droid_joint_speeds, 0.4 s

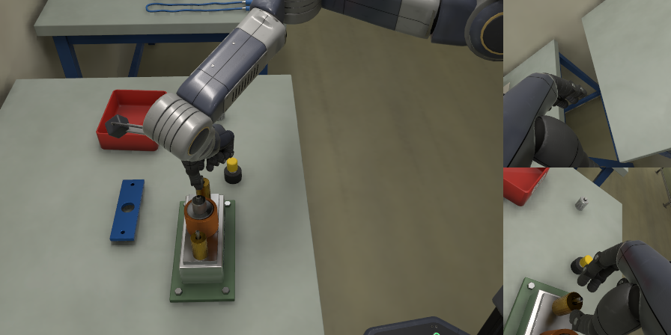R joints 24 90 -105 67 79 -110 153, 523 -246 138, 0 0 -100, -35 -93 0, 29, tips 15 25 124, 23 69 125, 6 69 125, -10 40 66, -21 39 60. L joints 69 61 -48 123 59 -107 25, 413 303 276, 0 0 -100, -100 0 0, 96, tips 15 12 123, 21 -106 124, 4 -106 125, -13 -107 122, -28 -104 102. Torso joints 612. Base. Camera 540 358 760, -12 -69 -71, -98 18 -1

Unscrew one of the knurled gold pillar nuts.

[-0.03, -0.03, -0.11, -0.04, 0.03, 0.11, 0.02, 0.69, 0.000, 0.000, 0.000, 0.000, 0.000, 0.000, 0.000, 0.000, 0.000, 0.000, 0.000, 0.000, 0.000, 0.000, 0.000, 0.00, 0.00, 0.00, 0.00, 0.00, 0.00, 0.00, 0.00, 0.000, 0.000, 0.000, 0.000, 0.000, 0.000, 0.000, 0.000, 0.000, 0.000, 0.000, 0.000, 0.000, 0.000, 0.000, -0.001, 0.000, 0.000, 0.000]
